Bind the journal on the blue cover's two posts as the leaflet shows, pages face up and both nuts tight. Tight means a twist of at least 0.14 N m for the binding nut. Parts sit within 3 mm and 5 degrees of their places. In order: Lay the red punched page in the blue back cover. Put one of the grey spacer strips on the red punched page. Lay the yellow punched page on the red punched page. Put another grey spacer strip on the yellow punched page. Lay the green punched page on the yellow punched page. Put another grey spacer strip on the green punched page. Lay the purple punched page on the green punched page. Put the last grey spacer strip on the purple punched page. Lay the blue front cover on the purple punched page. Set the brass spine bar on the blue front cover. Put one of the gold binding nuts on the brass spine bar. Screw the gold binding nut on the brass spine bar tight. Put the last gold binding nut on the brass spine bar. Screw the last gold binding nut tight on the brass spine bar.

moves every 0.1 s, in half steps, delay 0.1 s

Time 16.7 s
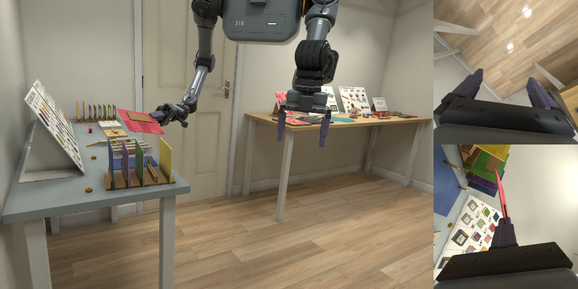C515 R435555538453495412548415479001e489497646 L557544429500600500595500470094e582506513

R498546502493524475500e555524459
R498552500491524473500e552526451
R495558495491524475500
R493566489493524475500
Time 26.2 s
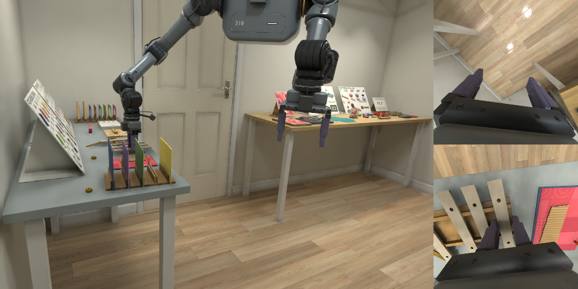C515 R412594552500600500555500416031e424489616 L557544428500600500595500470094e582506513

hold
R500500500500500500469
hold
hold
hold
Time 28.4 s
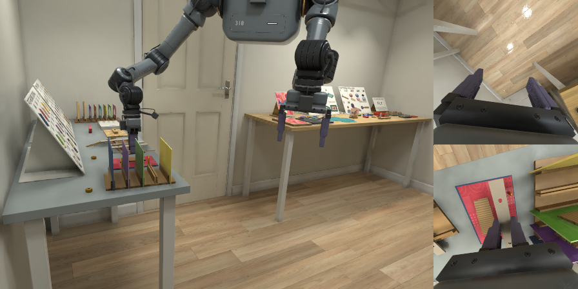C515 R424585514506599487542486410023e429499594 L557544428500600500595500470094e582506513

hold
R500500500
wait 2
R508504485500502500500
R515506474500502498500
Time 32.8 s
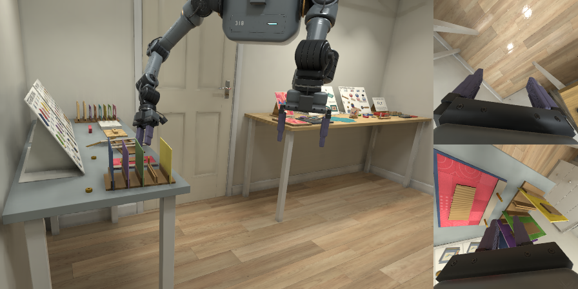C515 R434576513505575434589467469032e425485625 L557544428500600500595500470094e582506513

R517484508475476511500
R517484508475474511500
R515484504473474511500
R515484504473476511500
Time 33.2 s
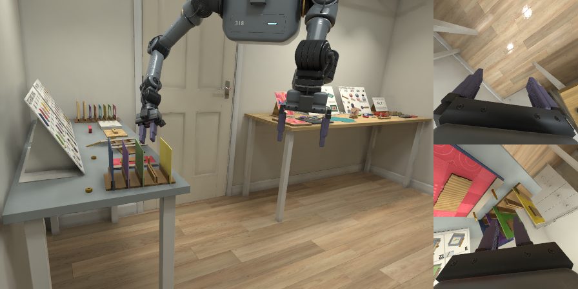C515 R438572514513562422596472493032e425482628 L557544428500600500595500470094e582506513

R517486504475476511500
R516486502475474511500
R516486500475474511500
R516486500475476511500
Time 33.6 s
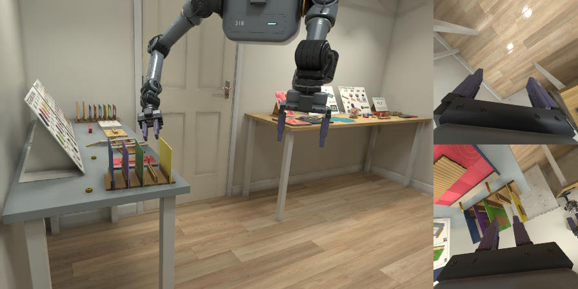C515 R441569515523548415597481516032e424482628 L557544428500600500595500470094e582506513

R518486500473476511500
R518490500475476511500
R515494494481480508500
R515496492487486506500
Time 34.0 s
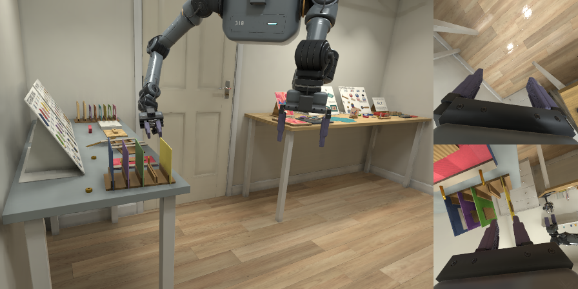C515 R445566515535534413593495536032e424483626 L557544428500600500595500470094e582506513

R511500493
R505504495498498500500
hold
hold
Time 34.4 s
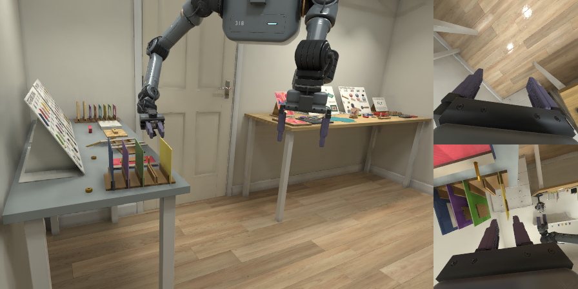C515 R447566513539530413591498540032e425485624 L557544428500600500595500470094e582506513

hold
hold
hold
R505502493
R510506483
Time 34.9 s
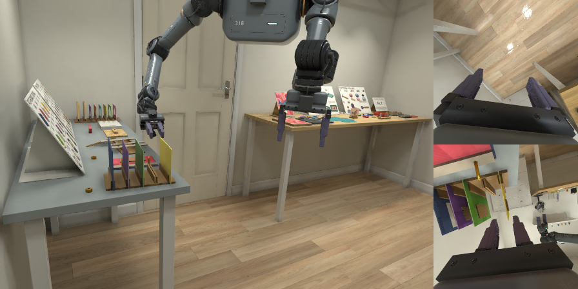C515 R447566513539531413591498540032e425485624 L557544429500600500595500470094e582506513

R514510470
R515514462
R516514466
R513512472
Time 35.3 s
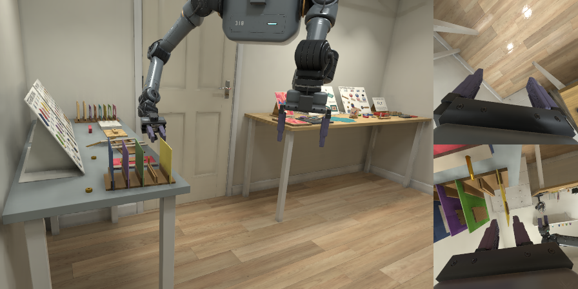C515 R450569505539530413592498540032e427490619 L557544428500600500595500470094e582506513

R508508483
R505504489
R501502496
hold
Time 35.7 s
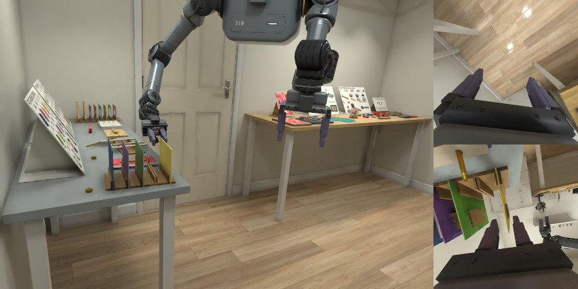C515 R452570503539530413591498540032e428492617 L557544428500600500595500470094e582506513

R500500500500500502468
hold
R500500500
hold
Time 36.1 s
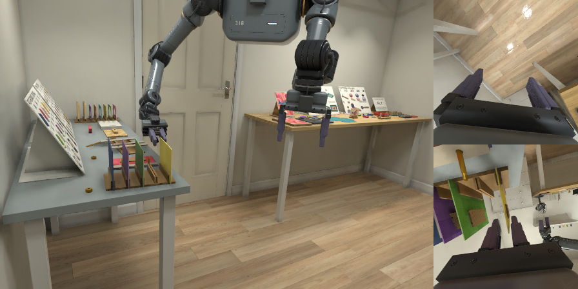C515 R452570503539531413592499540011e428492617 L557544428500600500595500470094e582506513

hold
hold
hold
R500494500
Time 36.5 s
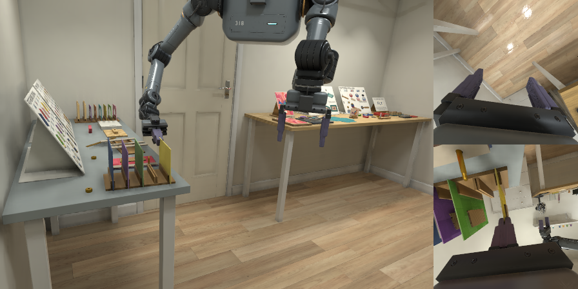C515 R452570503539531413591499540001e428492617 L557544428500600500595500470094e582506513

R500488500
R502484498
R502480498
R502482498
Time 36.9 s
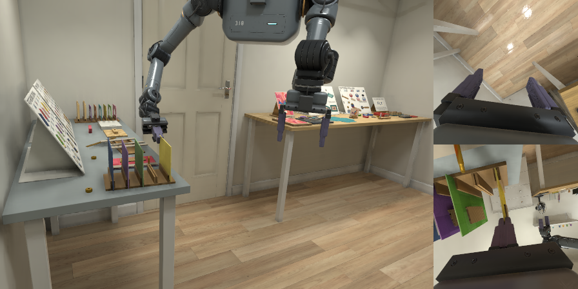C515 R452567502539531413591499540001e427491618 L557544428500600500595500470094e582506513

R500486500
hold
hold
hold
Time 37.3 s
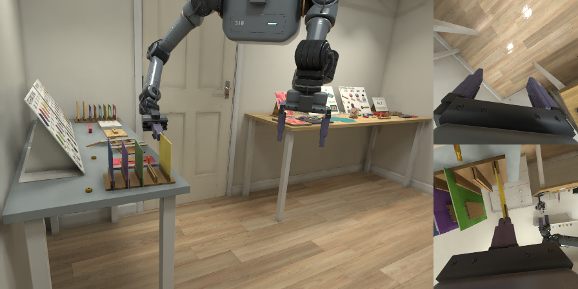C515 R452565502539531413591499540001e426490619 L557544428500600500595500470094e582506513

R498492502
R495482507
R485474526500500498500
R477470545499502496500
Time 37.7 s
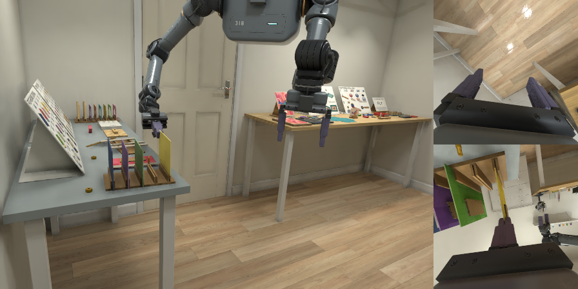C515 R450562505539531413591498540001e424486622 L557544428500600500595500470094e582506513

R473476556497506492500
R475482556494512487500e499470538
R482486547492518481500e515488538
R486488534491520475500e533506540
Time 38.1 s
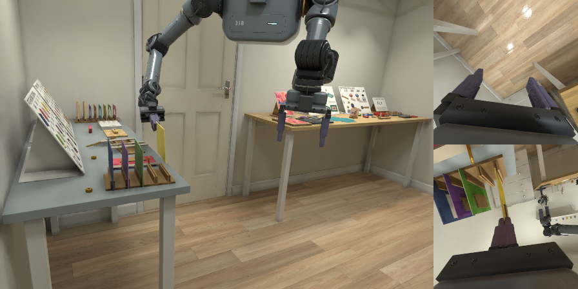C515 R445557517534524409594491533001e424480630 L557544428500600500595500470094e582506513

R490488530489522473500
R489486528489524473500
R492486531491524473500
R492486531491524473500
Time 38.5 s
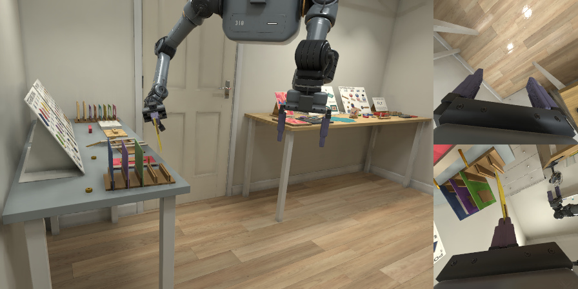C515 R443554523521511403595473517001e434483639 L557544428500600500595500470094e582505513

R494488529489524473500
R493488527489524473500
R493490527491524473500
R493492525491524473500
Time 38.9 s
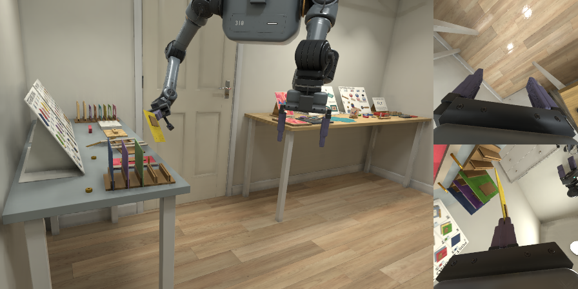C515 R442552530504501400589455503001e447486646 L557544428500600500595500470094e582505513

R493494523489524473500
R491496523489524473500
R493500523491524473500
R495502521491524473500
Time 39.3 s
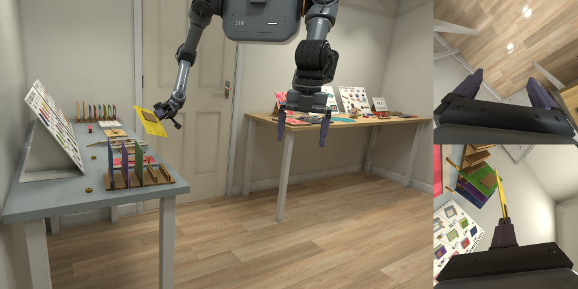C515 R440551535485494401577437492001e462490650 L557544428500600500595500470094e582505513

R494506517489522473500
R494510515489522473500
R494514513491524475500
R493518511491524475500
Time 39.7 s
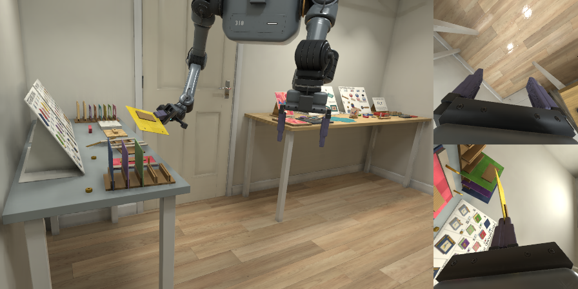C515 R439553539467492406561422485001e477494649 L557544428500600500595500470094e582505513

R493524509491524473500
R491528505491524473500
R490536501491524473500
R490542497491524473500
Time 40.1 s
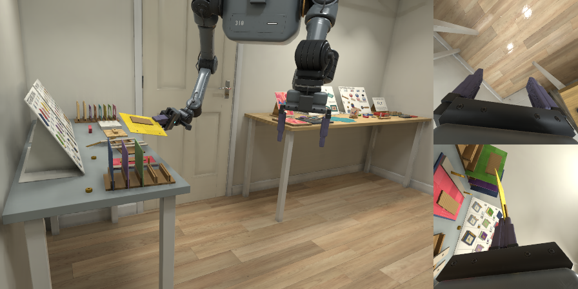C515 R437560540449493414540410483001e490499643 L557544429500600500595500470094e582506513

R489548495491524473500
R489552493491524473500
R489560491491522473500
R489566489491522475500e526530434
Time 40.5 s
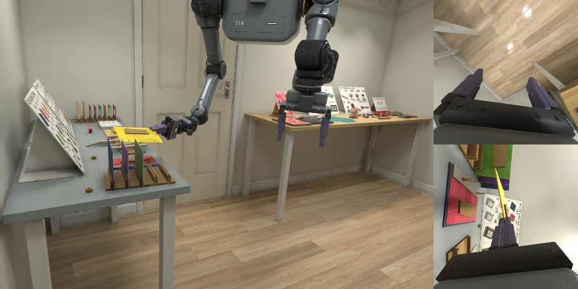C515 R435571538434499425518403485001e501505631 L557544428500600500595500470094e582506513

R491558489494518481500
R493544491494512487500
R496528497497506492500
R496514499
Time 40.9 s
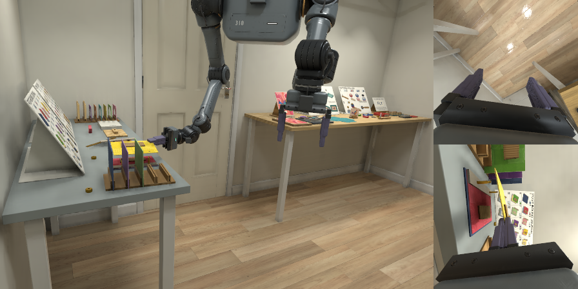C515 R433582537427504432506401488001e503510621 L557544428500600500595500470094e582505513

hold
hold
hold
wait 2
R500506498
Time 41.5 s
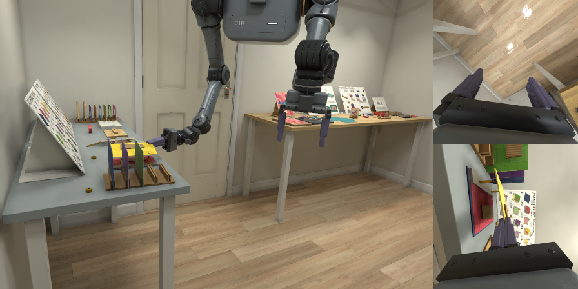C515 R433582537427504432506401488001e503510620 L557544428500600500595500470094e582505513

R499512496500502500500
R499512496
R500510498
R500508502
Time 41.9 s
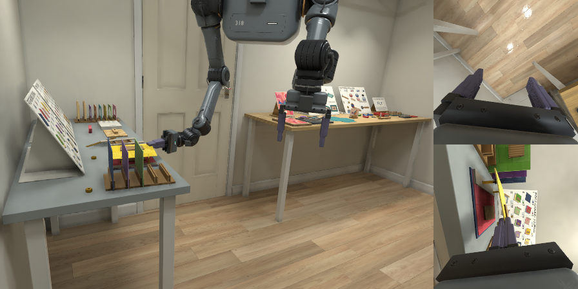C515 R433584536426504433506401488001e502511617 L557544428500600500595500470094e582505513

R500504502
R501504504
R502502504
R502502502
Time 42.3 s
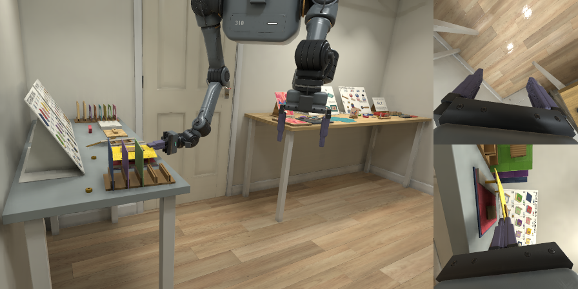C515 R433585536426504433506401488001e502511617 L557544428500600500595500470094e582505513

R500504500
R496504499
R496504499
R498504498
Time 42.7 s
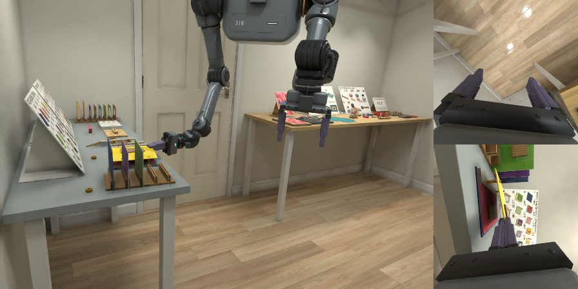C515 R433586536426504433506401488001e502512616 L557544428500600500595500470094e582505513

R498506498
R500508498
R500510500
R500516500
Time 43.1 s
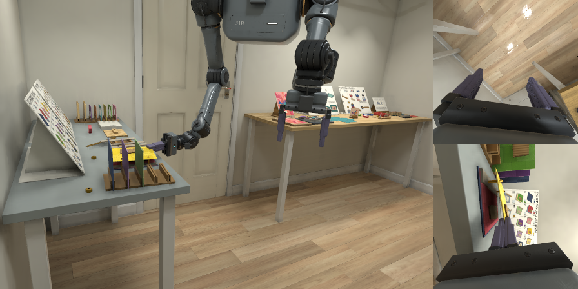C515 R433588536426504433506401488001e501512615 L557544428500600500595500470094e582505513

R500520500
R502516500
R502510500
R500506500
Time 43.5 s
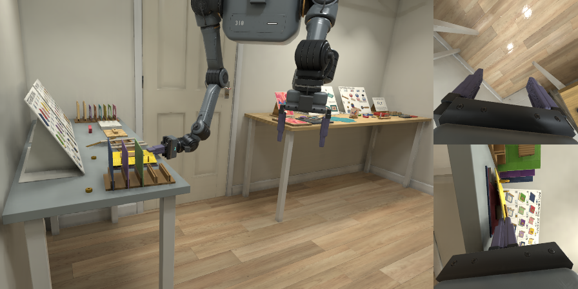C515 R433591536426504433506401488001e500513611 L557544428500600500595500470094e582505513

hold
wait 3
R500500500500500500514
R500500500500500500508
hold
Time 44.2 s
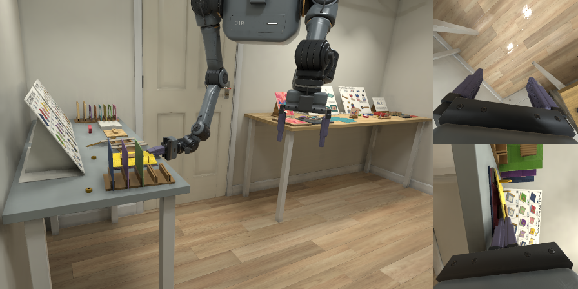C515 R433592536426504433506401488001e500513611 L557544428500600500595500470094e582505513

hold
hold
hold
hold
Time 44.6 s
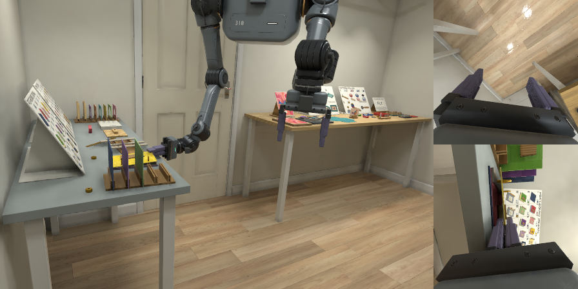C515 R433592536426504433506401488008e500513611 L557544428500600500595500470094e582505513

hold
R504500503
R511498509
R521496520
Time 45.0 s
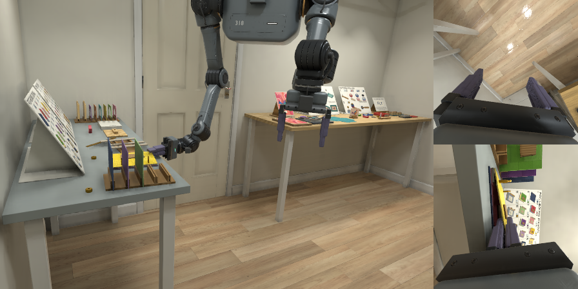C515 R434592537426504433506401488008e501513612 L557544428500600500595500470094e582505513

R531494534502498500500
R527490541508496499500
R509486537516492498500
R488480530522486497529
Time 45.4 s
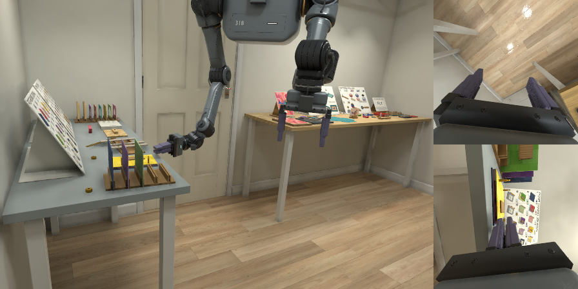C515 R439589545428509431505402482008e504509622 L557544428500600500595500470094e582505513

R473474530526482497500
R469474528530480494500
R469478524531478494500e436456583
R468480520531478494500e430456571
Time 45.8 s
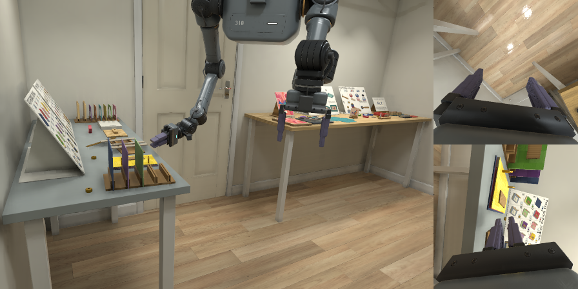C515 R432584551440528425505408461029e493500642 L557544429500600500595500470094e582505513

R468482518531480494500e431456559
R468484520530480494500
R469486522530480494500
R470488520531480494500
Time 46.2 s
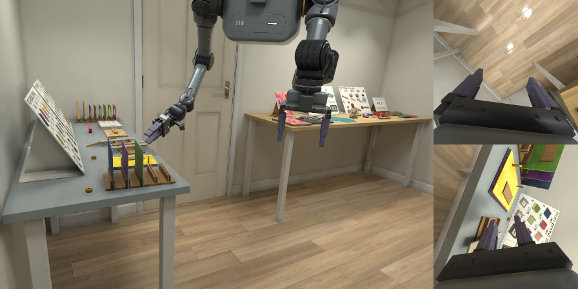C515 R425580555453548426509419442037e478490653 L557544428500600500595500470094e582506513

R472490518531480494500
R471492514531480494500
R471494512531480494500
R473498511531480494500
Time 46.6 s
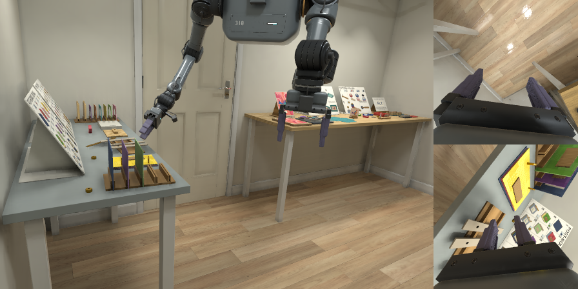C515 R419579559467567434515435426037e462481657 L557544428500600500595500470094e582506513

R473500513531480494500
R475500511530480494500
R475502511531480494500
R477504509531480494500e420470470
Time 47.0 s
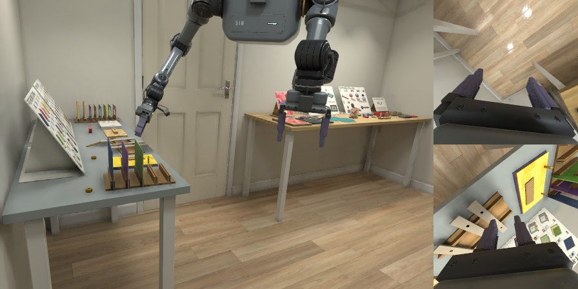C515 R414579562480583448525453415037e445474655 L557544429500600500595500470094e582506513

R478504505531480494500e421474462
R482506504531480494500e428480455
R484506502531480494500
R486506500531480494500
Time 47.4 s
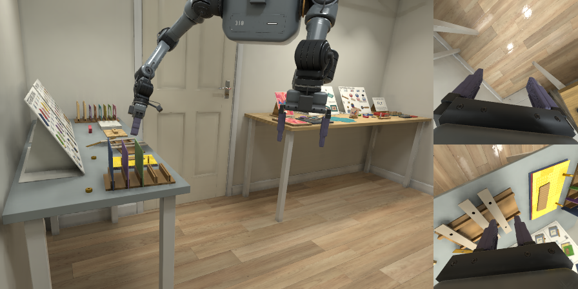C515 R410580563490594466537472411037e429469645 L557544428500600500595500470094e582505513

R486506498531480494500
R490506497531480494500
R490508497531482494500
R492508497528484495500
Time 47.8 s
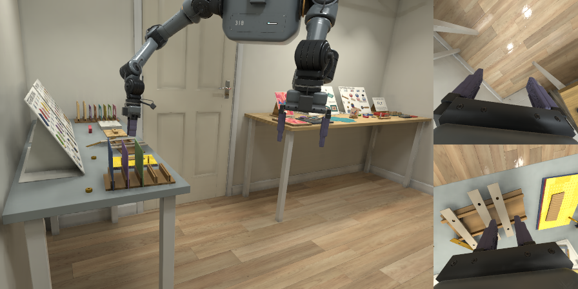C515 R407581562498599489549491413037e418470631 L557544428500600500595500470094e582505513

R493508495522488495500
R498510496514492498500
R500508498506496499500
hold
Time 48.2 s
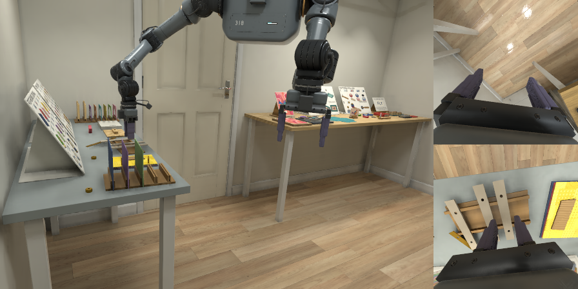C515 R406583562500600499555500416037e416474624 L557544428500600500595500470094e582505513

hold
hold
hold
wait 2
R500508500500500500494
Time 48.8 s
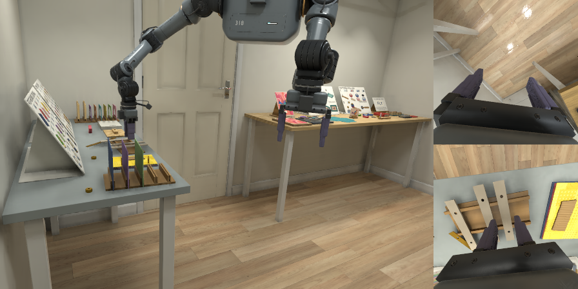C515 R406583562500600499555500416037e416474624 L557544428500600500595500470094e582505513

R500518500
R500528500
R500534502500500500504
R502534502
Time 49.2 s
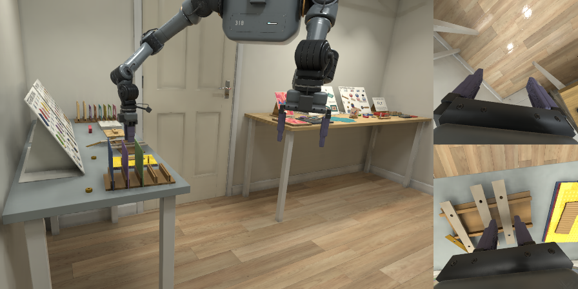C515 R406589562500600500555499416031e418478622 L557544428500600500595500470094e582505513

R500528498500500500515
R500518498
R498510498
R500506502500500500485
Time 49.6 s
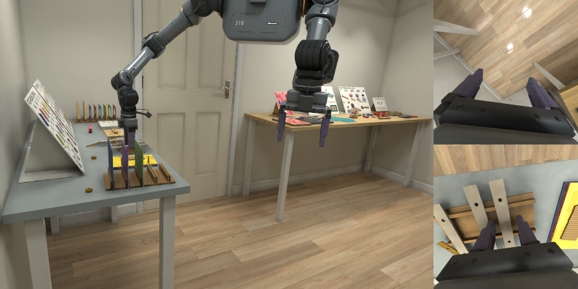C515 R406593561500600500555500416046e420481621 L557544428500600500595500470094e582505513

hold
hold
hold
R500498500500500500467
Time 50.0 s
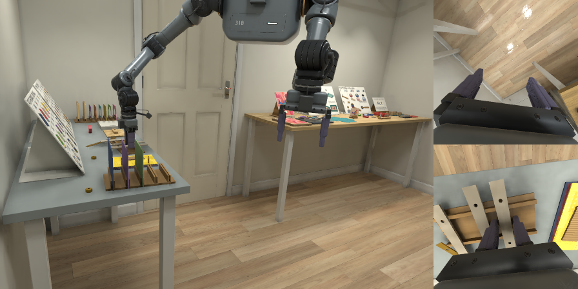C515 R406594562500600500555499416031e420481621 L557544428500600500595500470094e582505513

hold
R498500500
hold
hold
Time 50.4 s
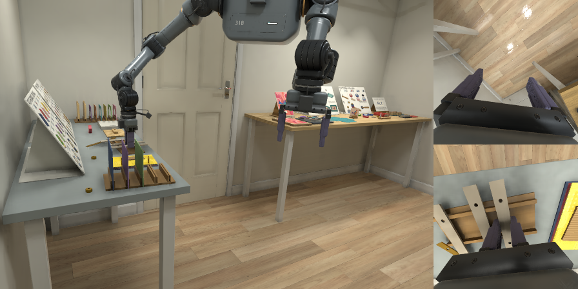C515 R406593562500600500555499416023e420481621 L557544428500600500595500470094e582505513

hold
R502492498
R503482494
R509474475498502498500
R518470451496506497500
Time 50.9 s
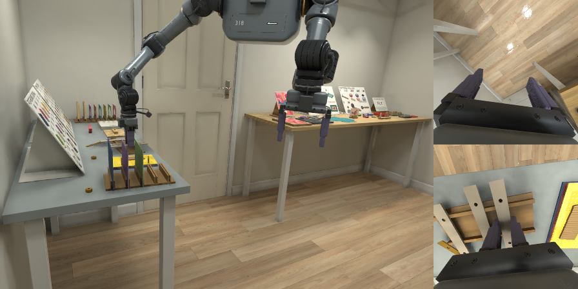C515 R406591560500600499555499416023e419480621 L557544429500600500595500470094e582505513

R529470426494508497500
R539476410494510497500
R542482402494510497500
R540484398493510495500
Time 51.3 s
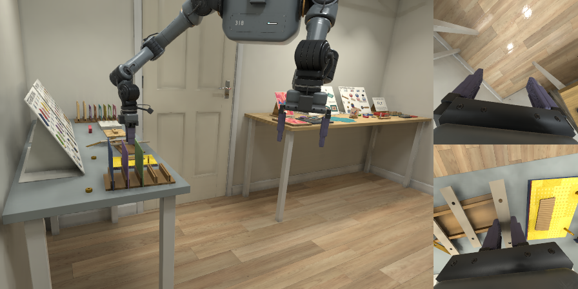C515 R413585543503600494549494413023e421487613 L557544428500600500595500470094e582505513

R537492397493508495500
R538500400494508497500
R536506417494508499500
R528510438496506499500
